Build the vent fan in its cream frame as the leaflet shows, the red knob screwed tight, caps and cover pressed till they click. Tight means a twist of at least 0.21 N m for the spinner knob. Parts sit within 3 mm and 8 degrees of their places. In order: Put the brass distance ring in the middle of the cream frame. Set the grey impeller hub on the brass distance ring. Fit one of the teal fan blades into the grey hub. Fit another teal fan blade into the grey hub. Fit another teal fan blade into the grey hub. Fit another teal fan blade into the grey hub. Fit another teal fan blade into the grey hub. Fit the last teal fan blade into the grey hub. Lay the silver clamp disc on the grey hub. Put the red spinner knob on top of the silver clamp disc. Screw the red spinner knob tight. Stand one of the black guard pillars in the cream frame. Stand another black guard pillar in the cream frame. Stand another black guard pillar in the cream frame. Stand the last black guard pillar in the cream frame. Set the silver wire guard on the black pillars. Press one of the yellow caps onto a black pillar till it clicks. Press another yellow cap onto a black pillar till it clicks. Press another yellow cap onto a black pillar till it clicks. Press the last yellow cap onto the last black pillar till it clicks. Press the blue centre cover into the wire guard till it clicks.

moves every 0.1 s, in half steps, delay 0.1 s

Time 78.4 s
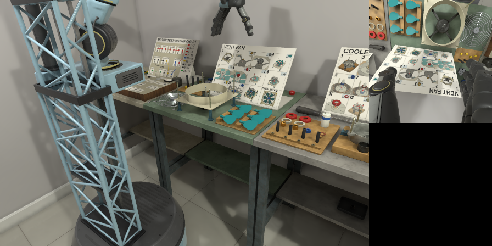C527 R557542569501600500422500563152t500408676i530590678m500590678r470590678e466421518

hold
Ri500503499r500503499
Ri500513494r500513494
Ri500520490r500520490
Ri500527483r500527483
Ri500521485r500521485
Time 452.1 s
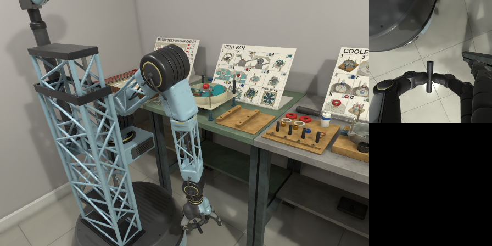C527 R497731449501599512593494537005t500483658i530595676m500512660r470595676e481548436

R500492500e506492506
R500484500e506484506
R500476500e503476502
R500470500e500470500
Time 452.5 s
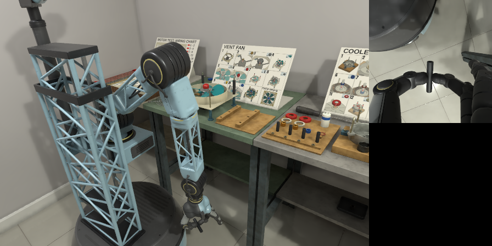C527 R497729449501599512593495537005t500483658i530595676m500512660r470595676e482546437

R500460500e500462500
R500454500e499454502
R500446500e495448502
R500446500e495448502
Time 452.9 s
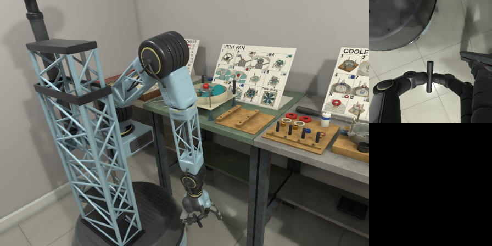C527 R497720449501599512593494537005t500483658i530595676m500512660r470595676e481538437

R500448500e497450501
R500452500e498452499
R500454500e500454500
R500454500e500456500
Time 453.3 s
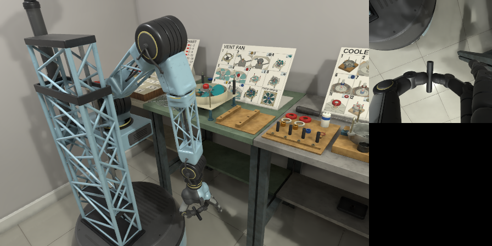C527 R497710449501599512593494537005t500483658i530595676m500512660r470595676e481528438

R500456500e500456500
R500458500e500458500
R500460500e500460500
R500460500e500460500
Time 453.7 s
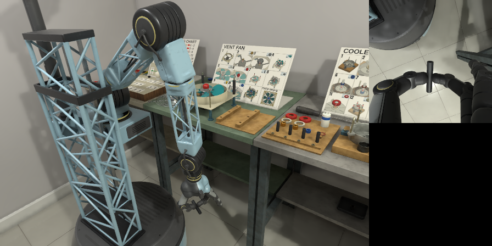C527 R497701449501599512593494537005t500483658i530595676m500512660r470595676e481518438

R500458500e500458500
R499458502e501458498
R499456502e500456500
R500456500e500456500
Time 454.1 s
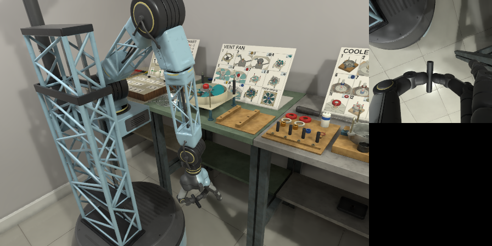C527 R497692449501599512593494537005t500483658i530595676m500512660r470595676e481510438

R500456500e500458500
R500456500e500456500
R500458500e500458500
R500458500e500458500
